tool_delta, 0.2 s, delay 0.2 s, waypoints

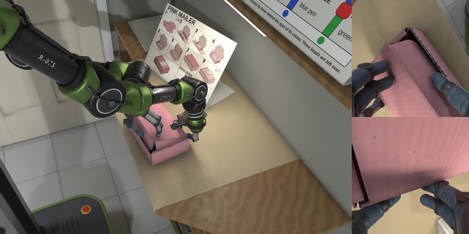R 47 912 854, -19 88 43, -45 -47 76, 25, tips 0 -22 145, 12 21 147, -12 20 146. L -84 859 791, 40 91 -13, -87 41 26, 53, tips 0 36 145, 12 -37 146, -12 -30 146. Base. Camera 961, 1 70 71, 100 -1 0

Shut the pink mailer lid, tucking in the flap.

R501499500500500500499t500499500i500501500m500500500 L502500498490497494498t500499500i500503500m500498500 B500500500
